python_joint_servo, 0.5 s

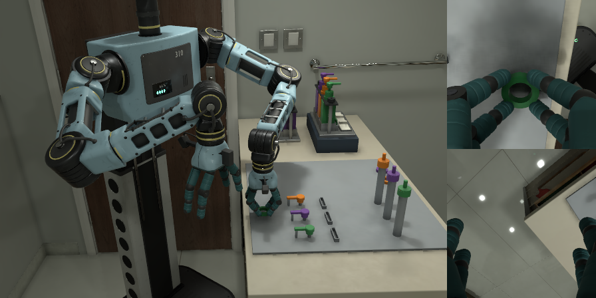R joints 55 45 -44 105 70 -114 -44, 471 -232 247, 0 0 -100, 0 100 0, 112, tips 19 -66 131, 19 66 131, -19 66 131, -19 -66 131. L joints 64 26 -96 97 64 -76 113, 406 55 33, 0 -1 -100, -79 -62 0, 15, tips 19 13 130, 19 -18 130, -19 -16 130, -19 16 130. Torso joints 786. Base. Camera 983 -803 720, -58 69 -43, 78 63 -4
right.servo_j([0.968, 0.784, -0.767, 1.831, 1.228, -1.991, -0.768])
right.gripper.move(0.112)
right.move_thumb(0.019, -0.066, 0.131)
right.move_index(0.019, 0.066, 0.131)
right.move_middle(-0.019, 0.066, 0.131)
right.move_ring(-0.019, -0.066, 0.131)
left.servo_j([1.125, 0.458, -1.682, 1.688, 1.121, -1.319, 1.974])
left.gripper.move(0.015)
left.move_thumb(0.019, 0.013, 0.130)
left.move_index(0.019, -0.018, 0.130)
left.move_middle(-0.019, -0.016, 0.130)
left.move_ring(-0.019, 0.016, 0.130)
torso.move(0.786)
base.move(0.000, 0.000, 0.000)

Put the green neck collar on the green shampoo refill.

right.servo_j([0.966, 0.784, -0.768, 1.832, 1.226, -1.988, -0.768])
left.servo_j([1.241, 0.722, -1.585, 1.890, 1.257, -1.423, 1.856])
left.gripper.move(0.000)
left.move_thumb(0.018, 0.009, 0.129)
left.move_index(0.019, -0.009, 0.127)
left.move_middle(-0.019, -0.010, 0.128)
left.move_ring(-0.019, 0.008, 0.127)
torso.move(0.787)
